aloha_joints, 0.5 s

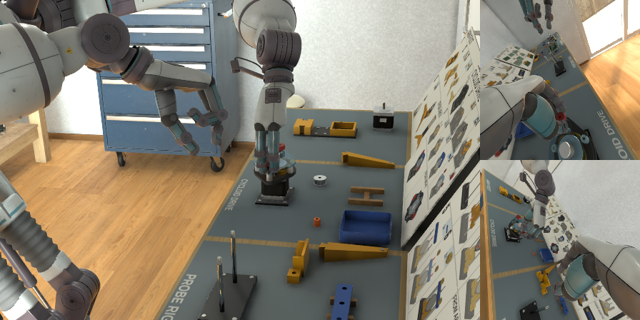R joints 87 86 -49 130 78 -52 3, 616 -332 257, 31 -7 -95, 73 66 20, 11, tips 22 36 153, 23 81 155, 9 54 92. L joints 128 31 -111 102 110 -38 -23, 681 -66 111, 0 0 -100, -13 99 0, 16, tips 22 -38 153, 34 -75 155, 9 -74 153. Torso joints 441. Base. Camera 950 -1467 691, -22 90 -37, 98 22 -4
[2.238, 0.545, -1.931, 1.776, 1.925, -0.672, -0.393, 0.13, 0.022, -0.038, 0.153, 0.034, -0.075, 0.155, 0.009, -0.074, 0.153, 1.514, 1.496, -0.851, 2.271, 1.366, -0.909, 0.054, 0.09, 0.022, 0.036, 0.153, 0.023, 0.081, 0.155, 0.009, 0.054, 0.092, 0.441, 0.000, 0.000, 0.000]

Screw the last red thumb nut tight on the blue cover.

[2.053, 0.424, -1.698, 1.483, 2.223, -1.237, -1.323, 0.01, 0.024, -0.053, 0.149, 0.032, -0.068, 0.152, 0.008, -0.068, 0.150, 1.511, 1.500, -0.854, 2.272, 1.364, -0.903, 0.054, 0.10, 0.022, 0.035, 0.153, 0.023, 0.080, 0.155, 0.008, 0.054, 0.093, 0.443, 0.000, 0.000, 0.000]
